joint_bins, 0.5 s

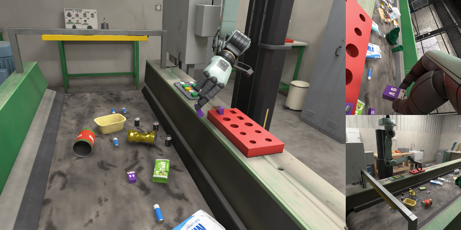R joints -68 -13 121 -34 -63 1, 350 349 287, 53 -12 -84, 47 87 17, 10, tips 21 35 149, 21 74 150, 9 54 76, -14 52 68. Torso joints 791. Base. Camera 681 1051 590, -30 -86 -41, -95 30 5

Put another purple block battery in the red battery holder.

59 114 149 78 102 124 0 128 128 128 128 128 128 128 128 128 128 128 128 128 128 128 128
